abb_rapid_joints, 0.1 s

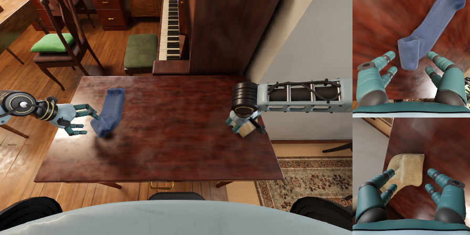R joints 99 53 -121 124 62 -85 -44, 417 -264 201, 21 -37 -91, -46 78 -42, 64, tips 18 -40 131, 19 40 131, -19 39 131, -19 -40 131. L joints 83 94 -104 116 -84 50 -36, 414 351 201, 26 -33 -90, 56 -71 43, 62, tips 19 39 131, 19 -39 131, -19 -40 131, -19 40 131. Torso joints 691. Base. Head 0 58. Camera 121 1 706, 53 0 -85, 0 -100 0
T_ROB_R: MoveAbsJ [99.2,52.7,-121.3,124.0,62.4,-84.7,-44.0], vmax, fine, tool0;
T_ROB_R: g_MoveTo 64.3;
T_ROB_R: Set_thumb [18.1,-40.4,130.7];
T_ROB_R: Set_index [18.6,40.1,131.0];
T_ROB_R: Set_middle [-18.6,39.3,130.8];
T_ROB_R: Set_ring [-18.6,-40.1,131.0];
T_ROB_L: MoveAbsJ [83.5,93.6,-103.7,115.6,-83.5,50.1,-35.7], vmax, fine, tool0;
T_ROB_L: g_MoveTo 62.2;
T_ROB_L: Set_thumb [18.7,38.9,130.7];
T_ROB_L: Set_index [18.6,-39.5,130.7];
T_ROB_L: Set_middle [-18.6,-39.6,130.7];
T_ROB_L: Set_ring [-18.6,39.5,130.7];
Set_torso [691.0];
Set_base [0.0,0.0,0.0];
Set_head [0.0,58.0];

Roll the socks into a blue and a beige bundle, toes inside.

T_ROB_R: MoveAbsJ [97.3,51.3,-124.7,121.5,59.1,-80.5,-43.2], vmax, fine, tool0;
T_ROB_R: g_MoveTo 55.9;
T_ROB_R: Set_thumb [18.1,-35.4,130.7];
T_ROB_R: Set_index [18.6,35.1,131.0];
T_ROB_R: Set_middle [-18.6,34.3,130.8];
T_ROB_R: Set_ring [-18.6,-35.1,131.0];
T_ROB_L: MoveAbsJ [80.8,91.1,-106.1,114.7,-86.7,44.7,-32.4], vmax, fine, tool0;
T_ROB_L: g_MoveTo 53.9;
T_ROB_L: Set_thumb [18.7,33.9,130.6];
T_ROB_L: Set_index [18.6,-34.5,130.7];
T_ROB_L: Set_middle [-18.6,-34.6,130.7];
T_ROB_L: Set_ring [-18.6,34.5,130.7];
Set_torso [688.7];
Set_base [0.0,0.1,0.0];
